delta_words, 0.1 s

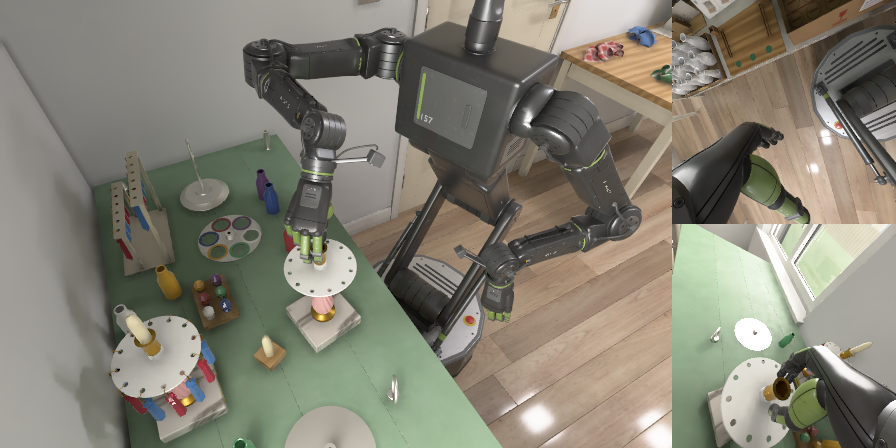R -41 603 509, 0 100 1, -27 1 -96, 37, tips 15 21 125, 24 73 125, 6 73 126, -10 40 66, -21 39 59. L 439 931 616, 60 62 50, 31 -76 58, 96, tips 15 12 123, 21 -106 124, 4 -106 125, -13 -107 122, -28 -104 102. Base. Camera 1630, -1 73 69, 100 1 0

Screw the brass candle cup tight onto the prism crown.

R up 1 cw 26 open 1t500500500m500499499r500500500l500500499 L right 0 B500500500
